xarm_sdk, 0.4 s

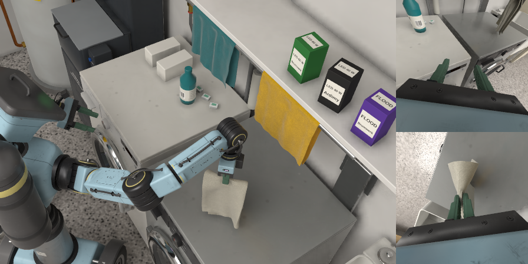R 76 -706 238, -9 -2 -100, 100 -1 -9, 8. L 270 -170 147, 17 -88 -45, -99 -15 -7, 58. Camera -727 -746 1422, 63 11 -77, 21 -98 3
right.set_servo_cartesian([75.6, -705.9, 237.5, -174.8, 1.2, 89.6])
right.set_gripper_position(58)
left.set_servo_cartesian([270.0, -170.0, 147.4, -171.2, -63.1, -89.1])
left.set_gripper_position(450)

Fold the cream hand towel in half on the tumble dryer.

right.set_servo_cartesian([72.4, -707.0, 237.3, -170.9, 1.0, 106.4])
right.set_gripper_position(33)
left.set_servo_cartesian([269.9, -170.0, 147.3, -171.2, -63.1, -89.1])
